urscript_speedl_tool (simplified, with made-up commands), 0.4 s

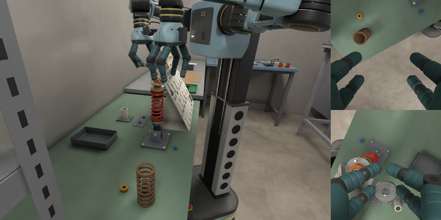R -84 132 750, 6 98 -20, -95 0 -30, 5, tips 19 -13 128, 19 8 126, -19 22 131, -19 -22 131. L 14 117 519, 0 100 1, 67 0 74, 63, tips 18 39 131, 19 -40 131, -19 -40 131, -19 40 131. Base. Camera 511, 1 40 92, 100 -3 0

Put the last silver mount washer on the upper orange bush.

right: speedl(in_tool([0.010, -0.087, 0.031, 0.02, 0.00, -0.08]), a=5)
right: rq_move(254)
right: set_thumb([0.000, 0.006, -0.004])
right: set_index([0.000, -0.007, -0.004])
right: set_middle([0.000, -0.010, -0.004])
right: set_ring([0.000, 0.009, -0.005])
left: speedl(in_tool([0.000, 0.000, 0.000, 0.00, 0.00, 0.00]), a=5)
left: rq_move(110)
left: set_thumb([0.000, 0.000, 0.000])
left: set_index([0.000, 0.000, 0.000])
left: set_middle([0.000, 0.000, 0.000])
left: set_ring([0.000, 0.000, 0.000])
set_base([0.000, 0.000, 0.000])
